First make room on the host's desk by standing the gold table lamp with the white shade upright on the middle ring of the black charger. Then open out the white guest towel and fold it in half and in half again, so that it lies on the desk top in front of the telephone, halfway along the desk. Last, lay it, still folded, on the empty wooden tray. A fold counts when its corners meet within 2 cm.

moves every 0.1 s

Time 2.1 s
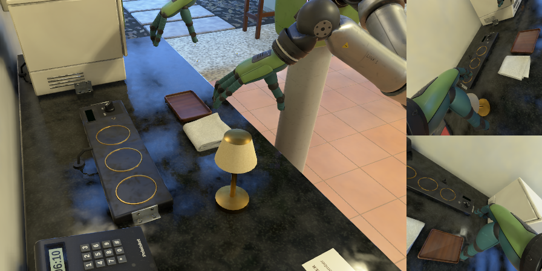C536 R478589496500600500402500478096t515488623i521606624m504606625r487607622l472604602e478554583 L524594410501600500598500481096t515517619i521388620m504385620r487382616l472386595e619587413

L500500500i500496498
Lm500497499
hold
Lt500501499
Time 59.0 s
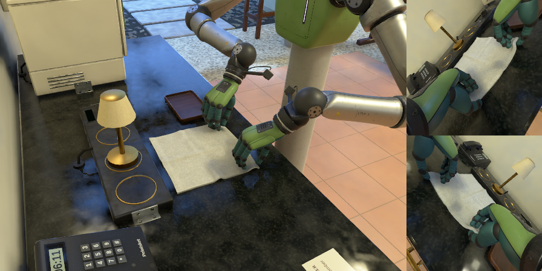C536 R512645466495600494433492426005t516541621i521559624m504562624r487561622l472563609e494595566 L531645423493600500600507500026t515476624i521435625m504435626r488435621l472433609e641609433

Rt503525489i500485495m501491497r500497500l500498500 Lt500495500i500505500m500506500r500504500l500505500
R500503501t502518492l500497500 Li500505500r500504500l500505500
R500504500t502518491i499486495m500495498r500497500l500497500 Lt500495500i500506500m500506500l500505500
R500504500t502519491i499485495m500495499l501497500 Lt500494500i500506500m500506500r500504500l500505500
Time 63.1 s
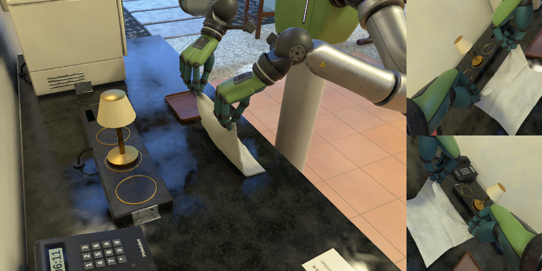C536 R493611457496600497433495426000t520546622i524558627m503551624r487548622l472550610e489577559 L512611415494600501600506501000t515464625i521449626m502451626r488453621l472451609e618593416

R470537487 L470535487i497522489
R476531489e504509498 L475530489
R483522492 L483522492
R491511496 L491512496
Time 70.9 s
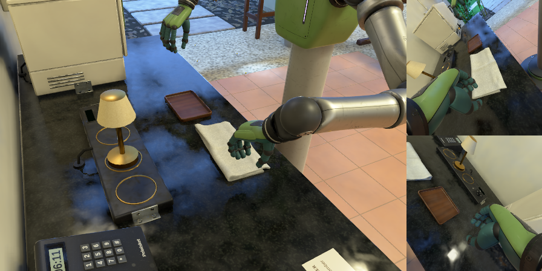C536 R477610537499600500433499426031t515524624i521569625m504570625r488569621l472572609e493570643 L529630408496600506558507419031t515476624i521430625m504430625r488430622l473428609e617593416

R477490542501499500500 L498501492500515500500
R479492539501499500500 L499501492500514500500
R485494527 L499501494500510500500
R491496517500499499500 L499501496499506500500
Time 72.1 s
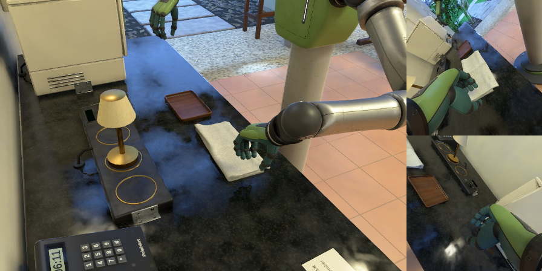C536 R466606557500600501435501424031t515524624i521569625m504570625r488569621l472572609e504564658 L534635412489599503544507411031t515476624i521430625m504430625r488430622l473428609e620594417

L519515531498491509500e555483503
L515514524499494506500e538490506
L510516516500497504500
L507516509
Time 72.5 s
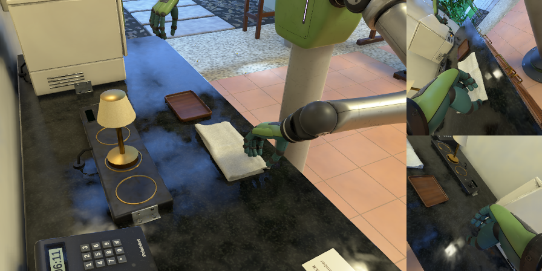C536 R466606558500600501435501424031t515524624i521569625m504570625r488569621l472572609e504564658 L540641421481598499551509414031t515476624i521430625m504430625r488430622l473428609e638589419

L503511504
hold
hold
hold
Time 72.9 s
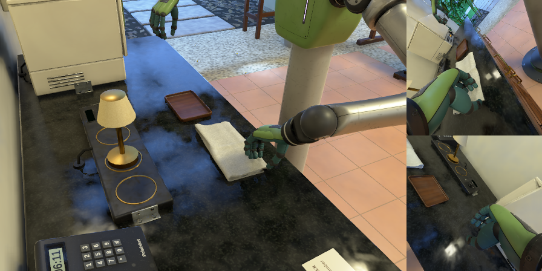C536 R466606558500600501435501424031t515524624i521569625m504570625r488569621l472572609e504564658 L540643422481598499550509414031t515476624i521430625m504430625r488430622l473428609e639590419

L501505501
L501509501
L501507501
hold
hold
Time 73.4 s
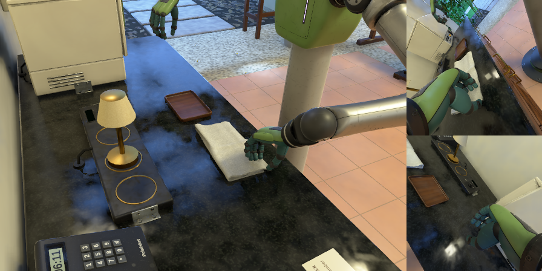C536 R466606558500600501435501424031t515524624i521569625m504570625r488569621l472572609e504564658 L540645422481598499551509414030t515475624i521430625m504430625r488430622l473428609e639591420

Lt500499501i500503500m500503500r500503500l500503500
L499504502t500497500i500505500m500505500r500505500l500505500
L498504504t500496500r500505500l500505500
L498504505t500495500i500505500m500505500r500506500l500505500
L498503505i500505500m500505500r500506500l500505500
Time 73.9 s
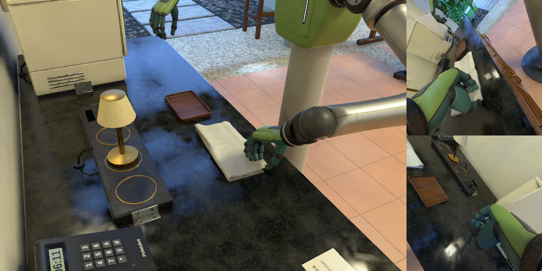C536 R466606558500600501435501424031t515524624i521569625m504570625r488569621l472572609e504564658 L540645423481598499551509414024t514475624i521436625m504436625r488436622l473434609e639591420

L497503505t501495500i500505500m500505500r500506500
L497503504t502494500i500505500m500505500r500506500l500505500
L498504504t502494500i500505500m500505500r500506500l500504500
L498503504t501494500i500505500m500505500r500506500l500504500
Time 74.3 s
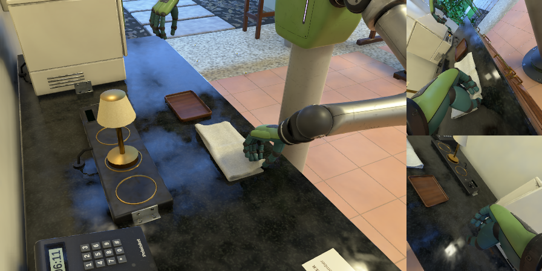C536 R466606558500600501435501424031t515524624i521569625m504570625r488569621l472572609e504564658 L539645424481598499550509414013t514471625i521442625m504442625r488443622l473440609e638592420

Lt501493500i500505500m500505500r500506500l500505500
Lt501493500i500505500m500505500r500506500
L500504501t501493500i500505500m500505500r500506500l500505500
Lt501492499i500506499m500505500l500505500
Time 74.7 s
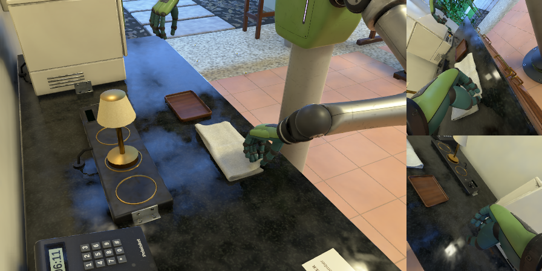C536 R466606558500600501435501424031t515524624i521569625m504570625r488569621l472572609e504564658 L538645425480598499550509414005t514466625i521447626m504447626r488450622l473444609e638592420

Lt501490499i500506499m500506500l500505500
Lt501492498i500503499m500501499l500505500
Lt503479493i499510496m500505497l500503500
Lt504467486i498517493m501509495
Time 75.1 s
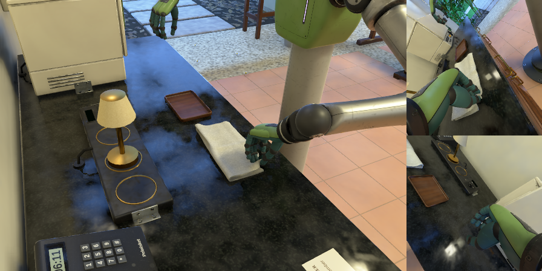C536 R466606558500600501435501424031t515524624i521569625m504570625r488569621l472572609e504564658 L538645425480598499550509414001t514466626i521450626m504449626r488453622l472451609e638592420

Lt506459480i498521490m501511494
L499500500
L497492500
L493484498
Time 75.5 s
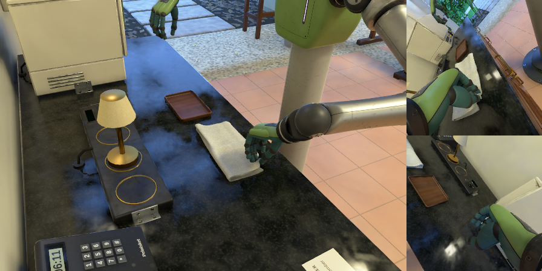C536 R466606558500600501435501424031t515524624i521569625m504570625r488569621l472572609e504564658 L538644425481598499550509414000t514464625i521450626m503450625r488453622l472451609e637592420

L488479496t505467485i498517492m502508496
L486481494t504475491i499513495m502506498
L486488494t503478493i499511496m501505498
L491498496
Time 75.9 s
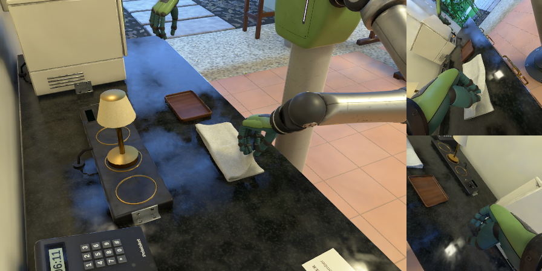C536 R466606558500600501435501424031t515524624i521569625m504570625r488569621l472572609e504564658 L533636423481598499550509414000t514464626i523450626m504450626r488453622l472451609e632592418

L499509500m500506497
L505515502i497512495
L508516502
L506512502
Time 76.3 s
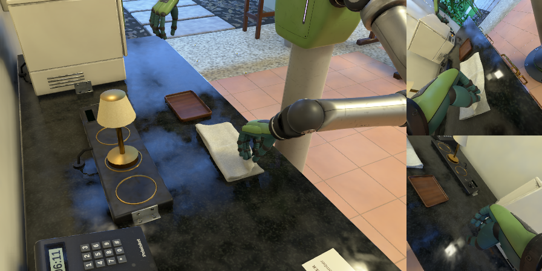C536 R466606557500600501435501424031t515524624i521569625m504570625r488569621l472572609e504564658 L533640423481598499550509414000t513464626i521450626m504450626r488453622l472451609e633594419

hold
L501501501
hold
hold
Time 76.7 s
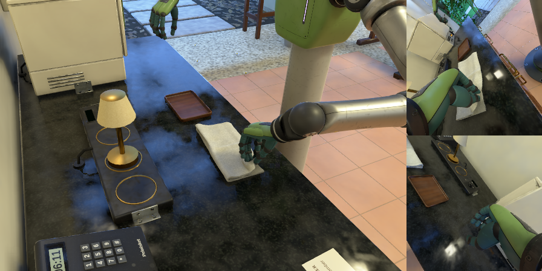C536 R466606558500600501435501424031t515524624i521569625m504570625r488569621l472572609e504564658 L534643424481598499550509414000t513464626i521450625m504450626r488453622l472451609e634594420

hold
Lt503484494i500506498m501502498r499496500l499496501
Lt502499498i500492501m500490500r499485501l498489501
Lt502513499i500481500m500483500r499477500l499478501
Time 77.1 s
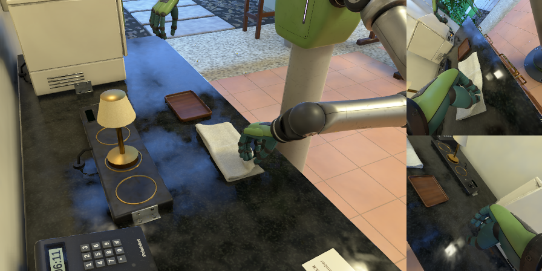C536 R466606558500600501435501424031t515524624i521569625m504570625r488569621l472572609e504564658 L534643424481598499550509414003t514464625i521448626m504445626r487444623l471444610e634594420

Lt502515499i499479501m500480500r500482500
Lt501515499i500482498m500487499r501491499l501489499
Lt500507499i500491498m500493499r501494499l502493499
Lt500502500i500497499m500498500
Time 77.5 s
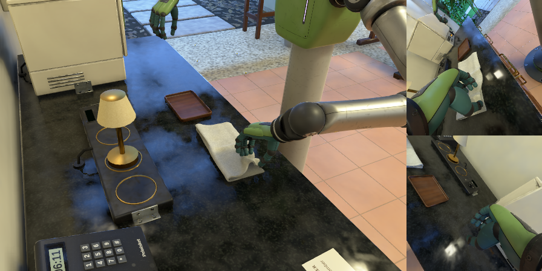C536 R466606558500600501435501424031t515524624i521569625m504570625r488569621l472572609e504564658 L534643424481598499550509414037t515479624i521427625m504428625r487429622l472427610e634594420

Lr500497500
L500494500
L500486499t500499500
L497483494500501498500
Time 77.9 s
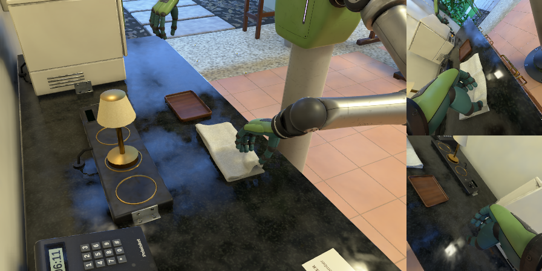C536 R466606558500600501435501424031t515524624i521569625m504570625r488569621l472572609e504564658 L534639423481598499550509414037t515479624i521427625m504428625r487427622l473425610e634593419

L494485487501504496500
L489488476502507493500
L486489467503509491500
L487490469503509491500
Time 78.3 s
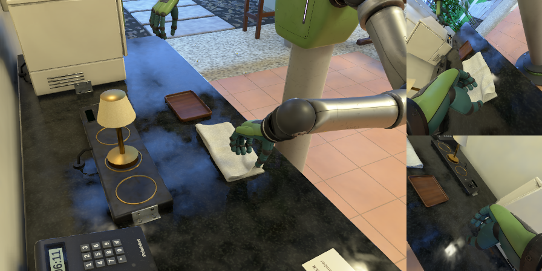C536 R466606557500600501435501424031t515524624i521569625m504570625r488569621l472572609e504564658 L530634414490599504543508410036t515479624i521427625m504428625r487427622l473425610e620594417

L489491476502508492500
L494495487
L498499496500501498500
hold
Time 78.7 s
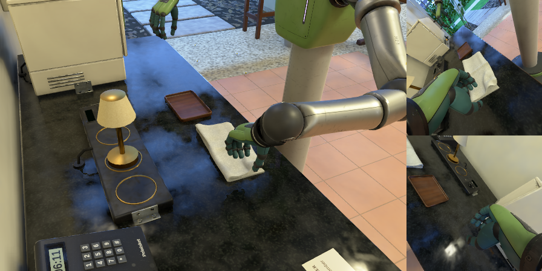C536 R466606557500600501435501424031t515524624i521569625m504570625r488569621l472572609e504564658 L528632408498600507537507407036t515479624i521427625m504428625r487427622l473425610e609593416

L500500500
L499500500m500499500
L498507505
L497515512501500501500
L496521516
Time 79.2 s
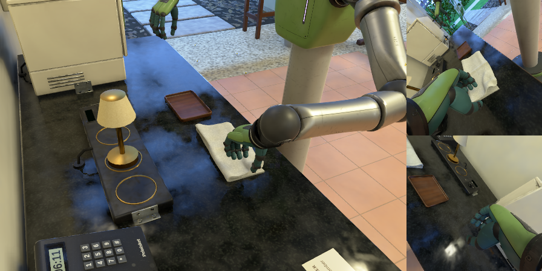C536 R466606558500600501435501424031t515524624i521569625m504570625r488569621l472572609e504564658 L527635410498600507537507407037t515479624i521427625m504427625r487427622l473425610e609595417

L495523515501500501500
L497522511
L499519505
L499512501
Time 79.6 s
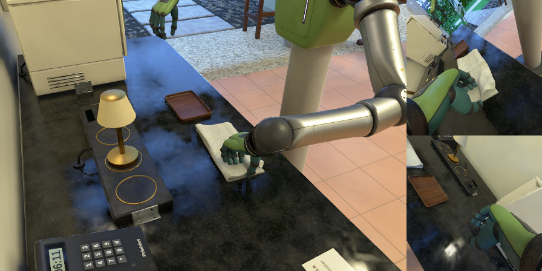C536 R466606558500600501435501424031t515524624i521569625m504570625r488569621l472572609e504564658 L526644415497600508537509407037t515479624i521427625m504427625r487427622l473425610e609599419

hold
Lt499501500
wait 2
Lt499497500i500503500m500504500r500504500l499502500
Lt499496500i500504500m500505500r500505500l499504500
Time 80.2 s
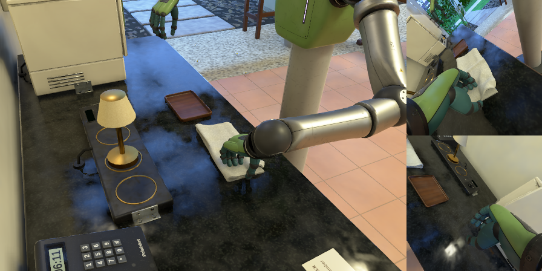C536 R466606558500600501435501424031t515524624i521569625m504570625r488569621l472572609e504564658 L526645415497600508537509407036t516479624i521428625m504428625r487428622l473425610e609599419

L501503500i500504500r500505500
Lt500496500i500505500m500505500r500505500l500505500
L501504499t500496500i500505500m500505500r500505500l500505500
Lt500496500i500505500m500505500r500505500l500506500
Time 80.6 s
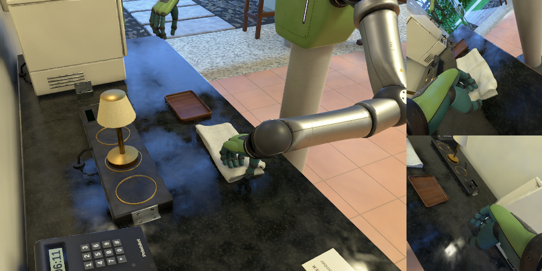C536 R466606558500600501435501424031t515524624i521569625m504570625r488569621l472572609e504564658 L526645415496600508537509407028t515475624i521432625m504432625r487433622l472430610e609599419

Lt500495500i500505500m500505500r500505500l500506500
Lt500495500i500505500m500505500r500505500l500506500
Lt500495500i500506500m500505500r500506500l500506500
L501504499500500499500t500495500i500506500m500505500r500506500l500506500
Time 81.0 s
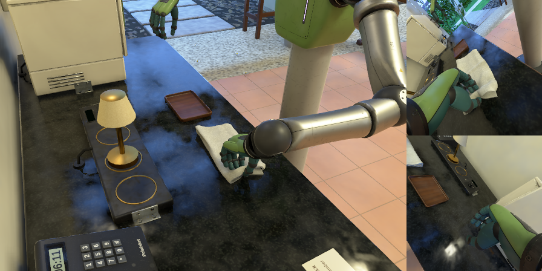C536 R466606558500600501435501424031t515524624i521569625m504570625r488569621l472572609e504564658 L525645415496600508537509407017t515470624i521437626m504438625r487440622l472439610e609599419

Lt500495500i500507500m500505500r500506500l500506500
Lt500495500i500507499m500505500r500506500l501506500
Lt500494500m500505500r500506500l501506500
Lt500494500i500502499m500506500r500506499l500506499
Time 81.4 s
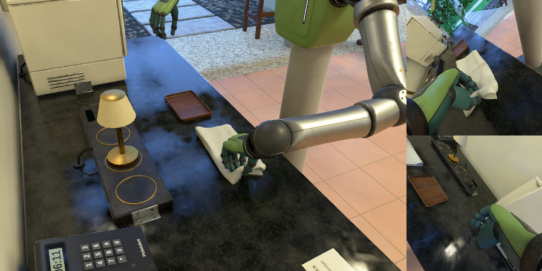C536 R466606558500600501435501424031t515524624i521569625m504570625r488569621l472572609e504564658 L525645415496600509537510408009t515466625i521442626m504442626r487447622l473446610e608599419

Lt500492499m500503499r500506499l500505499
L502504499i500504499r500501499l500499500
Lt502480493i500512497m500506498l500499500
L501504499t504469486i499518493m501510496
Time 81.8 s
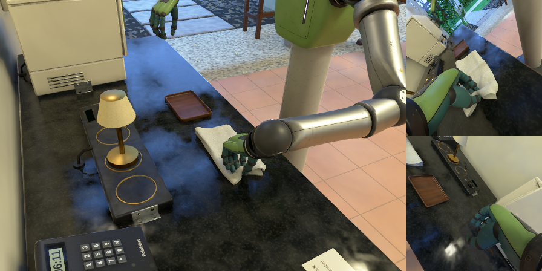C536 R466606558500600501435501424031t515524624i521569625m504570625r488569621l472572609e504564658 L525645415496600509537509407006t515463625i521442626m504443626r487450621l473449609e609599419

Lt505464482i499521491m501512495
Lr500501500
hold
hold
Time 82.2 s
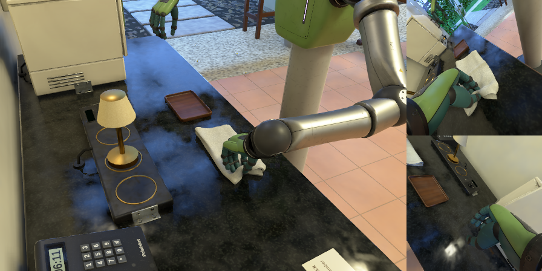C536 R466606558500600501435501424031t515524624i521569625m504570625r488569621l472572609e504564658 L525645415496600509537509408002t517461625i524444626m504444625r487451621l472449609e609599419

L504496493
L507486486499499499500
L510477477498498499500
L512472471497498499500
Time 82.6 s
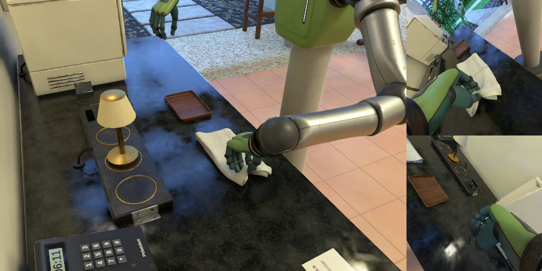C536 R466606557500600501435501424031t515524624i521569625m504570625r488569621l472572609e504564658 L527641411497600508538508408002t517461625i524444626m504445625r487451621l472449609e610596417

L515478463496498498500
L517488459495499498500
L519493456495500498500
L519495456495500498500
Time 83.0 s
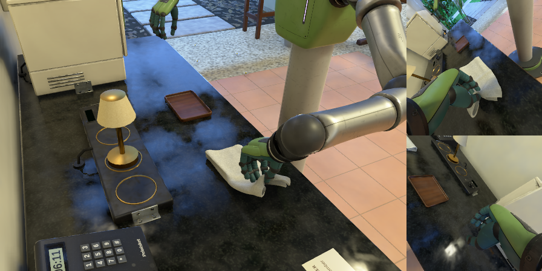C536 R466606558500600501435501424031t515524624i521569625m504570625r488569621l472572609e504564658 L536632392500600501540501408002t517461625i524444626m504445625r487451621l472449609e610589414

L519495456495499497500
L519495456495499497500
L518496457495500498500
L516496460495500498500
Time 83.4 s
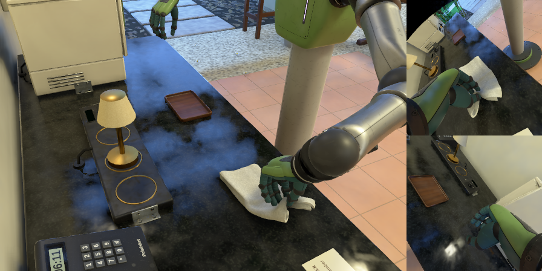C536 R466606558500600501435501424031t515524624i521569625m504570625r488569621l472572609e504564658 L543631375503600495541495409002t517461625i524444626m504445625r487451621l472449609e605583412

L513496468496500498500
L509497478497500499500
L503499490498500499500
L501500496
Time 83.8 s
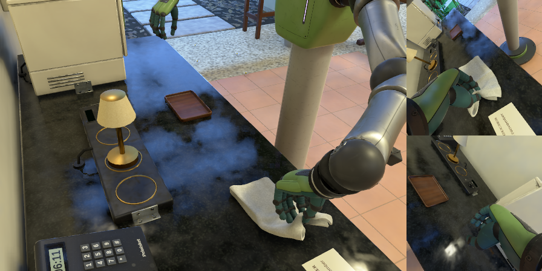C536 R466606557500600501435501424031t515524624i521569625m504570625r488569621l472572609e504564658 L548629363505599491541490409002t517461625i524444626m504445625r487451621l472449609e599578411

hold
L500500500499500500500
hold
hold
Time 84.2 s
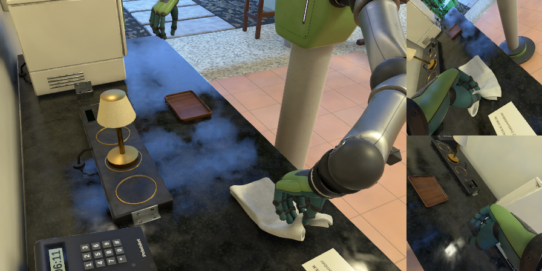C536 R466606557500600501435501424031t515524624i521569625m504570625r488569621l472572609e504564658 L549629363505599490541489409002t517461625i524444626m504445625r487451621l472449609e599579411

L496492507499499499500
L493484516497498498500
L489481527494497498500e528503499
L485483535491497496500
